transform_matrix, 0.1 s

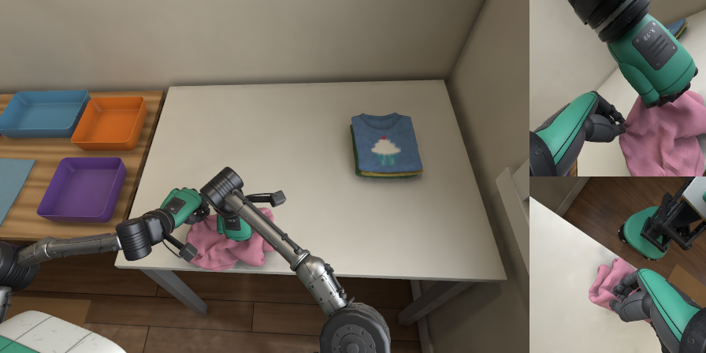R 574 -220 903, 66 -5 -75, -74 5 -67, 1, tips 19 42 123, 23 59 126, 4 57 126, -13 51 121, -28 53 109. L 573 -103 907, 24 -8 -97, -90 37 -25, 0, tips 16 -41 125, 21 -54 127, 2 -46 125, -12 -47 122, -28 -49 109. Base. Camera 213 -348 1642, 54 11 -84, 7 -99 -9
right matrix: -0.071 -0.744 0.665 0.574 -0.997 0.050 -0.051 -0.220 0.004 -0.666 -0.746 0.903; gripper: 0.001; thumb: 0.019 0.042 0.123; index: 0.023 0.059 0.126; middle: 0.004 0.057 0.126; ring: -0.013 0.051 0.121; little: -0.028 0.053 0.109
left matrix: -0.376 -0.896 0.238 0.573 -0.927 0.366 -0.084 -0.103 -0.012 -0.252 -0.968 0.907; gripper: 0.000; thumb: 0.016 -0.041 0.125; index: 0.021 -0.054 0.127; middle: 0.002 -0.046 0.125; ring: -0.012 -0.047 0.122; little: -0.028 -0.049 0.109
base: 0.000 0.000 0.000

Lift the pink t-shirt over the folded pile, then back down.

right matrix: -0.071 -0.756 0.651 0.591 -0.997 0.056 -0.044 -0.220 -0.003 -0.653 -0.758 0.887; gripper: 0.000; thumb: 0.019 0.066 0.111; index: 0.020 0.040 0.119; middle: 0.005 0.049 0.121
left matrix: -0.376 -0.899 0.226 0.590 -0.927 0.367 -0.082 -0.103 -0.009 -0.240 -0.971 0.891; thumb: 0.019 -0.073 0.109; index: 0.019 -0.034 0.118; middle: 0.004 -0.038 0.121
